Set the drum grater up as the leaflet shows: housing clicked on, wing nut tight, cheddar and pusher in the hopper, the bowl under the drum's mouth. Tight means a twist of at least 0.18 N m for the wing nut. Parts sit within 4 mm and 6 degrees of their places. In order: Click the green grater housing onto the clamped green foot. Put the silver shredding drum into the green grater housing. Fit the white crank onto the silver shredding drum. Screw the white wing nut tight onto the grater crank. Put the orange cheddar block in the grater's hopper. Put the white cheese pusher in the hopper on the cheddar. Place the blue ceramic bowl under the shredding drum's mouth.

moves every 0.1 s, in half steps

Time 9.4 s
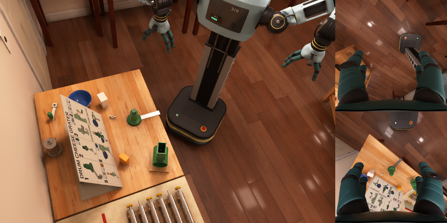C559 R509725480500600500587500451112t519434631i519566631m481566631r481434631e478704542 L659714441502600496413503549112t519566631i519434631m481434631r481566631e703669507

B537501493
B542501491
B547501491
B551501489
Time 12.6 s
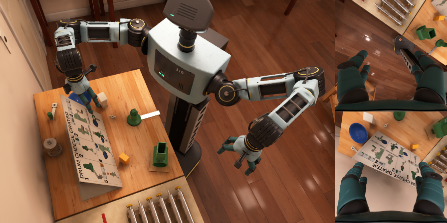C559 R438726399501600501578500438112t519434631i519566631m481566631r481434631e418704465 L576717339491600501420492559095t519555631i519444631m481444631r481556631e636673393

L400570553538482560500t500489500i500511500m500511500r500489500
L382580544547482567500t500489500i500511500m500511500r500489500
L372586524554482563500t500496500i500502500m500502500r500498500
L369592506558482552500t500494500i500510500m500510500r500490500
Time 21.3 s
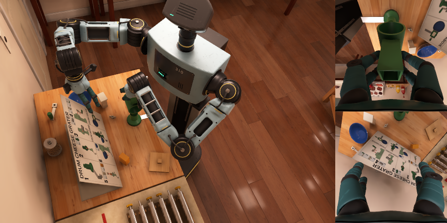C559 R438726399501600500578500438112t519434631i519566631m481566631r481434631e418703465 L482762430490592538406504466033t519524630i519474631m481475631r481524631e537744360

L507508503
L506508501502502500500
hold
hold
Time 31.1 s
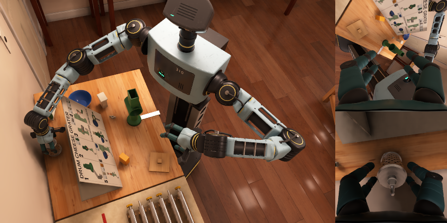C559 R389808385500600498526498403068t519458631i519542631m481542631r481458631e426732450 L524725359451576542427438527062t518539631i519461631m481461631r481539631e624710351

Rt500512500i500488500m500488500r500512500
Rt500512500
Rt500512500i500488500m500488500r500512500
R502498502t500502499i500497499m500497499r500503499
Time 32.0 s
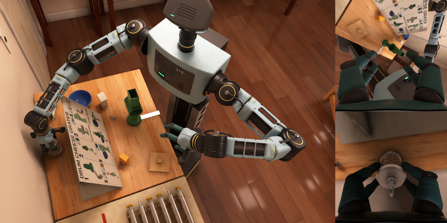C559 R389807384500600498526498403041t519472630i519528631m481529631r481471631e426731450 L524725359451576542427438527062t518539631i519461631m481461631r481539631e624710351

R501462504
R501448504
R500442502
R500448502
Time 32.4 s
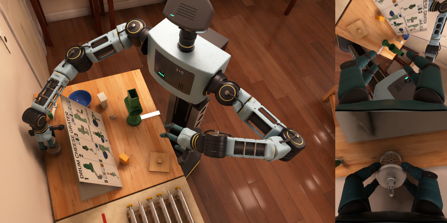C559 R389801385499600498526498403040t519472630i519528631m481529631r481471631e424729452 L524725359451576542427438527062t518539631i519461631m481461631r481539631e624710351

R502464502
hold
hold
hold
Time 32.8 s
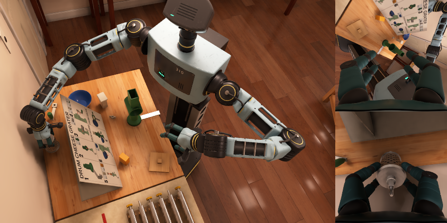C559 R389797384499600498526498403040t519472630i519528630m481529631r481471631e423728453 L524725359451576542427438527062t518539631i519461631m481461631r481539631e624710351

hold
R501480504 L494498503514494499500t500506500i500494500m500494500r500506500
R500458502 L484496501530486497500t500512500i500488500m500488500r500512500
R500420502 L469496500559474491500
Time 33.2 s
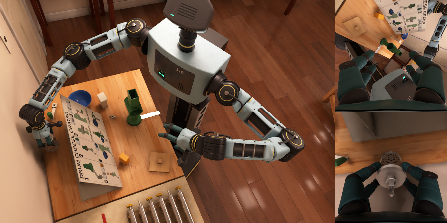C559 R389794385499600498526498403040t519472630i519528630m481529631r481471631e423727453 L522725359450573546425436519076t518547632i519454631m481455632r481545631e624710351

R502386502e486454513 L458500495585464486500
R506354501498502498500e483440515 L451510489605460476500
R514336499495506497500 L450524481619460470500
R528326497488512492500 L453538476625464463500
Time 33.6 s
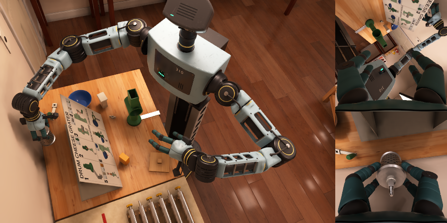C559 R389773384500600496524496403040t519472630i519528630m481529631r481471631e420719456 L515727357446548569419449471085t518551631i519449631m481449631r481550631e619717348

R542322494483520487500 L455552476630468458500
R557324491478530478500 L452558482630474454500
R572328491476538468500 L447560489631478451500
R592342491475548454500e493466518 L436558504631484449500
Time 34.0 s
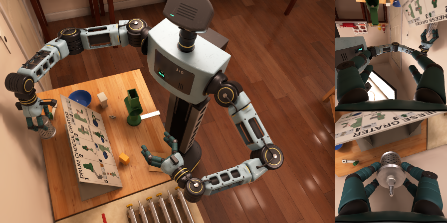C559 R398747382509598484508484402040t519472630i519528630m481529631r481471631e418712460 L508736355442508581419502442085t518551631i519449631m481449631r481550631e612729346

R613364493479552441500e494478523 L426556518631488449500
R636402501487554427500 L417552536631492449500
R654440508495548416500 L409552549631494451500
R668484508504538412500 L405556560634496453500
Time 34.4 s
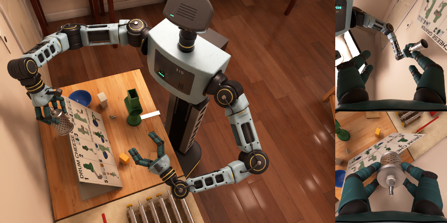C559 R418732380536589470475479406040t519472630i519528630m481529631r481471631e418710465 L496744361436470571429559461085t518551631i519449631m481449631r481550631e605742348

R674518506510526413500 L402566563634498457500
R672544497518514419500 L407578560632500463500
R659556489519504427500e509560496 L414588554627500470500
R632554486518500442500e511552484 L433582543604500481500
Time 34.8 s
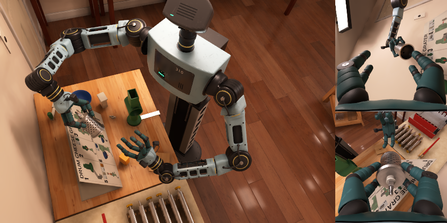C559 R443737379566570472462499407040t519472630i519528630m481528631r481471631e418719468 L482754371428444541444582512085t518551631i519449631m481449631r481550631e596757357

R599546486514498455500 L451568531581500487500
R564530492509498472500 L473544519550500493500
hold
hold
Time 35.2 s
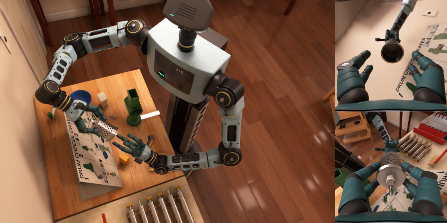C559 R453742378576561476464509407040t519472630i519528630m481528631r481471631e419724466 L477761373425438525447578534085t518551631i519449631m481449631r481550631e591766366

hold
Ri501470489m501469489r501532488
Ri501470489m501469489r501532488 L500498502
Ri501470489m501469489r501532488
Ri501470489m501470489r501532488
Ri501470489m501470489r501532488
R504498499i501470489m501470489r501532488
Ri501470489m501470489r501532488
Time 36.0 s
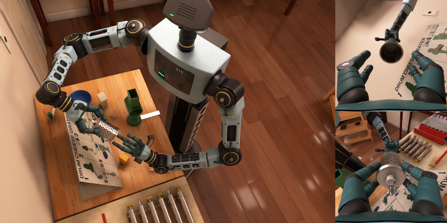C559 R454742378576560476464510407040t519472630i519528630m481528631r481471631e419725466 L477761374425438524447577535085t518551631i519449631m481449631r481550631e591766366

Ri501470489m501470489r501532488
Ri501470489m501470489r501532488
Ri501470489m501470489r501532488
Ri502470489m502470489r501532488
Ri502470489m502470489r502532488
Ri502470489m502470489r502532488 B500500496
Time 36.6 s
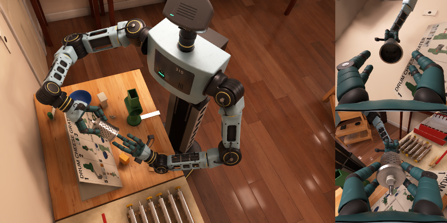C559 R454742378576560476464510407040t519472630i519528630m481528631r481471631e419725466 L477761374425438524447577535085t518551631i519449631m481449631r481550631e591766366

Ri502470489m502470489r502532488 B501500484
Ri502470489m502470489r502532488 B501500467
Ri502470489m502470489r502532488 B502500450
Ri502470489m502470489r502532488 B502500438
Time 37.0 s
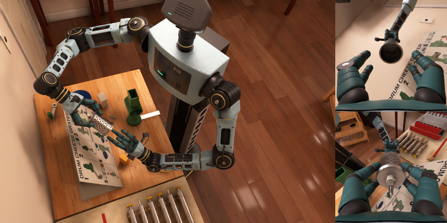C559 R448742384574560470456510411040t519472630i519528630m481528631r481471631e421725476 L471761379427438530450577539085t518551631i519449631m481449631r481550631e583766362

Ri502470489m502470489r502532488 B503501431
Ri502470489m502470488r502532488 B503501431
Ri502470489m502470488r502532488 B503500435
Ri502470489m502470489r502532488 B502500445
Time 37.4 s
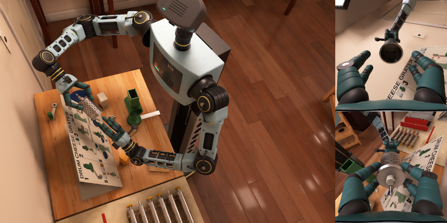C559 R434742405566560455438510422040t519472630i519528630m481528631r481471631e427725498 L456761395435438545460577549085t518551631i519449631m481449631r481550631e564766355

Ri502470489m502470489r502532488 B501500459
Ri502470489m502470489r502532488 B501500477
Ri502470489m502470489r502532488
Ri502470489m502470489r502532488
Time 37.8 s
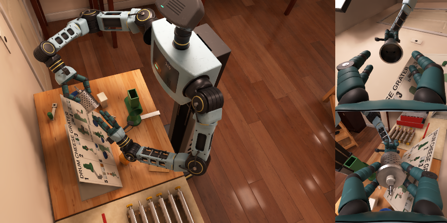C559 R432742412563560451434509426040t519472630i519528630m481528631r481471631e430725507 L452761400438438549463578551085t518551631i519449631m481449631r481550631e556766353

Ri502470489m502470489r502532488
Ri502470489m502470489r502532488
Ri502470489m502470489r502532488
Ri502470489m502470489r502532488
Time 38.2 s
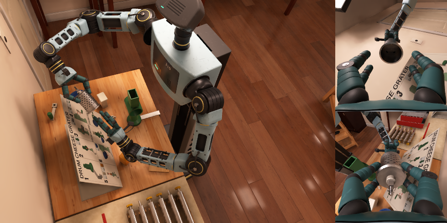C559 R432742411563560451434510426040t519472630i519528630m481528631r481471631e430725506 L452761400438438548463577551085t518551631i519449631m481449631r481550631e556766353

Ri502470489m502470489r502532488
Ri502470489m502470488r502532487
Ri502470489m502470488r502532487
Ri502470489m502470489r502532488
Ri502470489m502470489r502532488
Ri503470489m502470489r502532488
Rt498519495i503470489m503470489r503532488
Ri503470489m503470489r503532488
Ri503470489m503469488r503532488 L499496504
Ri503470489m503469488r503531488 L494488509496498503500
Ri503470489m503469488r503531488 L484480515497496505500
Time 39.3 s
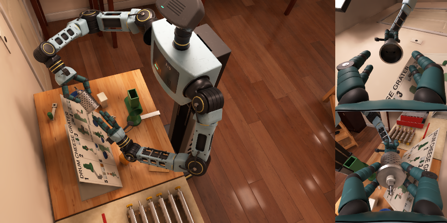C559 R432742411563560451434510426040t519472630i519528630m481528631r481471631e430725506 L452761400438438548462578551085t518551631i519449631m481449631r481550631e556766354

Ri503470489m503469488r503531488 L475472521495496505500
Ri503470489m503469488r503531488 L472470524
Ri503470489m503469488r503532488 L473474521
Ri503470489m503469488r503532488 L481480518
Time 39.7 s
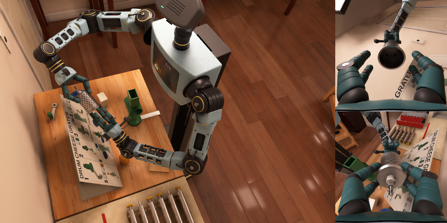C559 R432742412563560451434510426040t519472630i519528630m481528631r481471631e430725506 L448757403439438549460578549085t518551631i519449631m481449631r481550631e553767355

Ri503470489m503469488r503531488
Ri503470489m503469488r503531488
Ri503470489m503469488r503532488
Ri503470489m503469488r503532488
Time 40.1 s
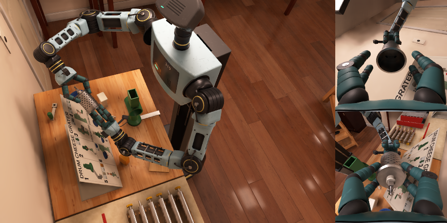C559 R432742412563560451434510426040t519472630i519528630m481528631r481471631e430725506 L446755405438438549460578548085t518551631i519449631m481449631r481550631e551767355

Ri503470489m503469488r503532488
Ri503470489m503469488r503532488
Ri503470489m503469488r503532488
Ri503470489m503469488r503532488 L502498500
Ri503470489m503469488r503532488 L502498498
Ri503470489m503469488r503532488
Ri503470489m503469488r503532488
Ri503470489m503469488r503532488
Ri503470489m503469488r503532488
Ri503470489m503469488r503532487
Ri503470489m503469488r503532487
Ri503470489m503469488r503532488 Lt500495500i500506500m500505500r500494500
Ri503470489m503469488r503532488 L504498499500498502500t500489500i500512500m500511500r500488500
Ri503470489m503469488r503532488 Lt500489500i500512500m500511500
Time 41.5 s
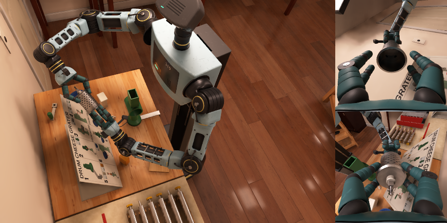C559 R432742412563560451434510426040t519472630i519528630m481528631r481471631e430725506 L446755404439438549460578548072t518544631i519456631m481455631r481544631e551767355

Ri503470489m503469488r503532488 Lt500489500i500512500m500511500r500489500
Ri503470489m503469488r503532487 L502498502500500500500t500489500i500512500m500511500r500488500
Ri503470489m503469488r503532487 Lt500488500i500512500m500512500r500488500
Ri503470489m503469488r503532488 Lt500500499i500506500m500508500r500499500
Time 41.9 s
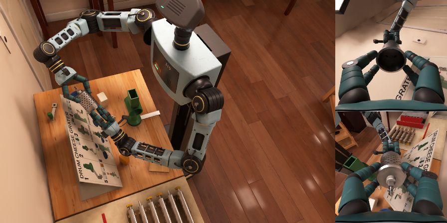C559 R432742412563560451434510426040t519472630i519528630m481528631r481471631e430725506 L446755404438438548459578548055t519537631i519465631m481465632r481536632e552767356

Ri503470489m503469488r503532488 L502498500t500493498i500514498m500511498r500488498
Ri503470489m503469488r503532488 Lt500483496i500527493m500524494r500474493
Ri503470489m503469488r503532487 Lt500475494i500535488m500533489r500463488
Ri503470489m503469488r503532487
Rt499514496i502477493m502476492r502524492 Lm500531490r500466489
Rt500505499i501492498m501492498r501509498
Rt500499500i500501500m500501500r500499500
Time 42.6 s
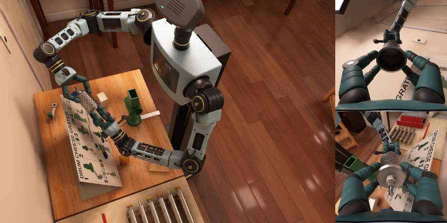C559 R432742412564560451434510426042t519471630i519529630m481529631r481470631e430725506 L446755404438438548459578548053t519535630i519466631m481468631r481533631e551767356

Rt500497500i500503500m500503500r500497500
R502498502t500495500i500505500m500505500r500495500 L504500501502502500500
R495492507t499487500i500513500m500513500r500488500 L508504499
R486484513t499486501i500513500m500513500r500487500 L515508493
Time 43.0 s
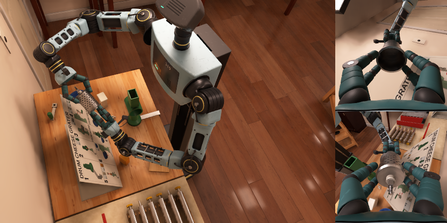C559 R432742412563560451434510426052t519465630i519534631m481534631r481465631e430725506 L446755404439438548460577549053t520535630i519466631m481468631r481533631e551767356

R468472526499498504500t500492501i500509500m500508500r500492500 L526514487502504498500
R452468539494494511500i500503500r500497500 L544518484503510493500
R434480559485484529500t500502500 L570518485508526478500
R418502574475472551500r500501500 L599516486513546461500
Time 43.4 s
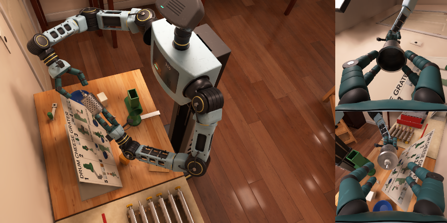C559 R423738418561563451436501423068t519457631i519542631m481542631r481457631e430723508 L453758402438440551468579553053t520535630i519466631m481468631r481533631e556765353

R403528589465456576500t500501500 L625522481521566437500
R390550600460438593500 L643532469525582418500
R379564602461420597500e508492531 L646544453528586401500
R373574597466406594500 L641554437528586389500
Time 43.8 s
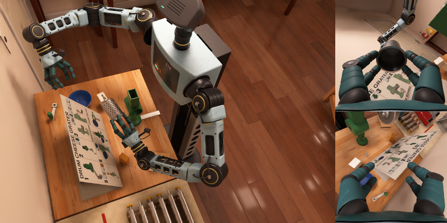C559 R407745433544577453472462412068t519458631i519542631m481542631r481458631e432722514 L474763397441459570525572564053t520535630i519466631m481468631r481533631e568750338

R379592583477392584500 L632566435527578383500
R394614566486384576500 L624580443523570380500
R415638546494376566500 L613600463517558385500
R432658529499374561500 L599616486511548394500i501535488m501529491r501469490
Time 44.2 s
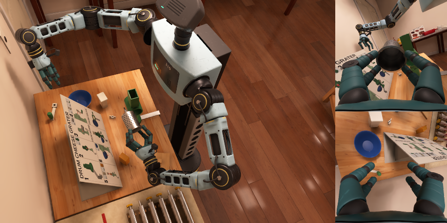C559 R391763443535588469541455420068t519458631i519542631m481542631r481458631e431723510 L492774388451483586580532552053t520535630i519466631m481469631r481532630e574734330

R443670513505374560500 L574612513506534413500
R447678502509374559500e498532425 L549596536502524436500
R448676495511376561500 L520564553501514459500
R450664493513382559500 L499536563
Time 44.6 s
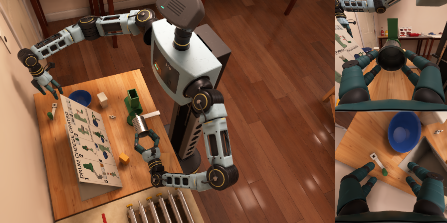C559 R383786445523596488586474457068t519458631i519542631m481542631r481458631e430728499 L499787392459495591591503542053t520535630i519466631m481469631r481532630e572736330

R456634494512400553500 L490516557498504490500
R464600494512424541500 L488506545t499478493i500531487m500529488r500471488
R477562498507452527500 L493502528t500511505i500481507m500483506r500519507
Lt500514506i500476510r500521509
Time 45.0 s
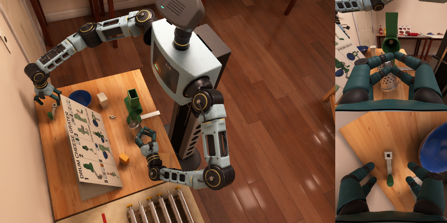C559 R375805445503600500600497501068t519458631i519542631m481542631r481458631e431732492 L497789399460498592592499540008t518516628i519492625m481489627r481511626e569739331

Lt500514505i500476509r500520507
hold
hold
R502500500500500502500
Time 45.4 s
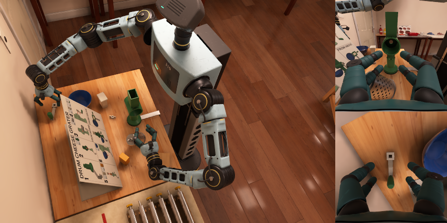C559 R375806445501600501600499504068t519458631i519542631m481542631r481458631e431733492 L497789400460498592592500540035t518526631i519475631m481474631r481526631e569739331

hold
hold
hold
hold
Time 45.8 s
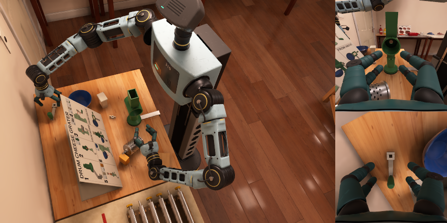C559 R375806444500600501600500503068t519458631i519542631m481542631r481458631e431733492 L497789400460498592592500540035t518526631i519474631m481474631r481526631e569739331

R513486504496502499500t500497500i500503500m500503500r500497500 L509498484497500505500t500504500i500495500m500496500r500504500
R523470506491504498500t500492500i500508500m500508500r500492500 L519498460496500511500t500516500i500484500m500484500r500516500
R545440510484506493500 L534496420490500524500t500524500i500475500m500476500r500525500
R566414514477510488500 L548494385488500533500m500479500
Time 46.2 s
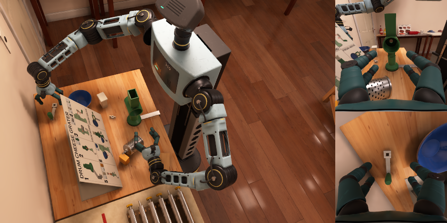C559 R379802445502600496600498501081t519451631i519548631m481549631r481452631e431732497 L500789393460498592591507540069t518544631i519458631m481458632r481542631e571737331

R588394516472514483500e511470614 L558494361485500539500t500512500
R607382517472518479500e518464617 L561494355485502541500i500494500
R624380512473520475500 L554494374487502537500r500502500
R636388507478520471500 L541494403489502530500
